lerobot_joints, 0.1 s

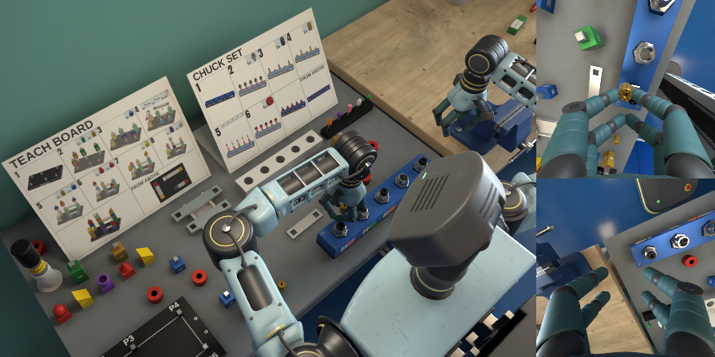R joints 85 109 -72 117 97 -102 -59, 308 -488 191, 0 -1 -100, 38 93 -1, 44, tips 19 -30 131, 19 30 131, -19 29 131, -19 -30 131. L joints 86 -6 -85 91 -94 96 -69, 331 -126 123, 0 2 -100, -97 -24 0, 12, tips 19 14 130, 19 -15 131, -19 -6 128, -19 6 128. Torso joints 725. Base. Camera -24 393 1119, 44 -37 -82, -64 -77 0
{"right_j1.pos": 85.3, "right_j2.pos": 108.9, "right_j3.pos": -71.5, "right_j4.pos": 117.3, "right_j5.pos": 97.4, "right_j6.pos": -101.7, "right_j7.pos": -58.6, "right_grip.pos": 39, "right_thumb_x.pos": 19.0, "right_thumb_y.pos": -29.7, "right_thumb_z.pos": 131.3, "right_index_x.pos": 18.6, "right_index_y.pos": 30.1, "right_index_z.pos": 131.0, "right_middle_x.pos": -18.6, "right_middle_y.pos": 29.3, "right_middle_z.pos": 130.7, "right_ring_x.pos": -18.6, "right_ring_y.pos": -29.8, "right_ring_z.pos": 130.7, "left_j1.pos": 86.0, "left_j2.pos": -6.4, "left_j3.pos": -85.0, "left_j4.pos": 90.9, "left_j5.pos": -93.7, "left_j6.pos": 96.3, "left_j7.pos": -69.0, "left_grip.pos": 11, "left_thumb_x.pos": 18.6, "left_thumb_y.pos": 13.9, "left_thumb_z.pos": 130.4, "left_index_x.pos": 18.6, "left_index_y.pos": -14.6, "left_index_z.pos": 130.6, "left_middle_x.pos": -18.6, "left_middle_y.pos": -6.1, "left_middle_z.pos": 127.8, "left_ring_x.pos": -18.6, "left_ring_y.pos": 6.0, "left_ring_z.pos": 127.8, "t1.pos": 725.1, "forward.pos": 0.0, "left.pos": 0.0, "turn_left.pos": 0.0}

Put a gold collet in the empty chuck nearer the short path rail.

{"right_j1.pos": 85.3, "right_j2.pos": 108.9, "right_j3.pos": -71.5, "right_j4.pos": 117.3, "right_j5.pos": 97.4, "right_j6.pos": -101.7, "right_j7.pos": -58.6, "right_grip.pos": 39, "right_thumb_x.pos": 19.0, "right_thumb_y.pos": -29.6, "right_thumb_z.pos": 131.3, "right_index_x.pos": 18.6, "right_index_y.pos": 29.5, "right_index_z.pos": 130.8, "right_middle_x.pos": -18.6, "right_middle_y.pos": 29.7, "right_middle_z.pos": 130.8, "right_ring_x.pos": -18.6, "right_ring_y.pos": -30.0, "right_ring_z.pos": 130.7, "left_j1.pos": 86.1, "left_j2.pos": -15.1, "left_j3.pos": -86.3, "left_j4.pos": 82.6, "left_j5.pos": -94.7, "left_j6.pos": 94.1, "left_j7.pos": -79.1, "left_grip.pos": 0, "left_thumb_x.pos": 18.6, "left_thumb_y.pos": 3.5, "left_thumb_z.pos": 126.5, "left_index_x.pos": 18.6, "left_index_y.pos": 0.9, "left_index_z.pos": 124.1, "left_middle_x.pos": -18.6, "left_middle_y.pos": 0.4, "left_middle_z.pos": 124.6, "left_ring_x.pos": -18.6, "left_ring_y.pos": -0.5, "left_ring_z.pos": 124.6, "t1.pos": 725.1, "forward.pos": -0.1, "left.pos": 0.0, "turn_left.pos": 0.0}
